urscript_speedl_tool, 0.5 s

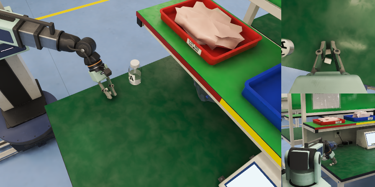R -125 763 576, 39 82 -41, -72 0 -69, 13. Base. Camera 788, 1 80 60, 100 -1 0

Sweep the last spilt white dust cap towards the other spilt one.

speedl(in_tool([-0.002, 0.000, -0.002, 0.00, 0.00, 0.00]), a=5)
rq_move(220)
set_base([0.000, 0.000, 0.000])
